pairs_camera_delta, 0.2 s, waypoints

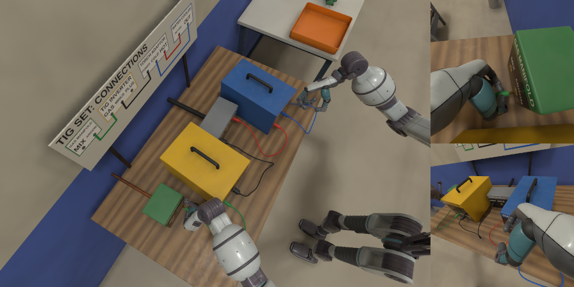R 442 -152 1094, -9 90 44, -90 -26 36, 19, tips 24 31 133, 25 86 135, 9 55 94. L -124 319 1127, -23 -19 95, 33 -94 -11, 0, tips 24 -42 133, 28 -70 136, 9 -56 79. Base. Camera 1211, 0 -40 -92

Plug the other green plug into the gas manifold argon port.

R: position x=+0 y=+0 z=+0 | L: position x=-5 y=-2 z=+1 rotation rx=+0.0 ry=-0.1 rz=+0.0 grip=-1 thumb thumb_x=+3 thumb_y=-11 thumb_z=-5 index index_x=+2 index_y=+10 index_z=-5 middle middle_x=+0 middle_y=+0 middle_z=+0 | base forward=+0 left=+0 turn_left=+0.0
